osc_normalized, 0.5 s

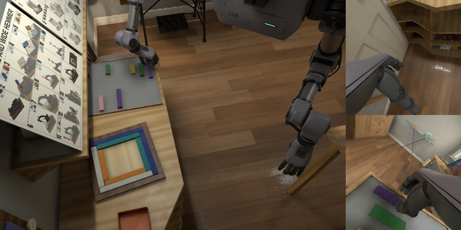R -18 -510 853, 0 0 -100, -65 76 1, 32, tips 15 23 124, 23 71 126, 5 70 125, -11 40 66, -27 38 59. L 223 299 916, -38 0 -92, -92 -1 38, 96, tips 15 12 123, 26 -105 124, 5 -106 125, -16 -106 122, -40 -102 103. Base. Camera 835 141 1881, -49 -29 -82, -48 87 -3

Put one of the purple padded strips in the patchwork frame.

[0.014, -0.006, -0.156, -0.008, -0.011, 0.001, 0.33, 0.000, 0.000, 0.000, 0.000, 0.000, 0.000, 0.000, 0.000, 0.000, 0.000, 0.000, 0.000, 0.000, 0.000, 0.000, 0.000, 0.000, 0.000, 0.000, 0.000, 0.000, -1.00, 0.000, 0.000, 0.000, 0.000, 0.000, 0.000, 0.000, 0.000, 0.000, 0.000, 0.000, 0.000, 0.000, 0.000, 0.000, 0.000, 0.000, 0.000]
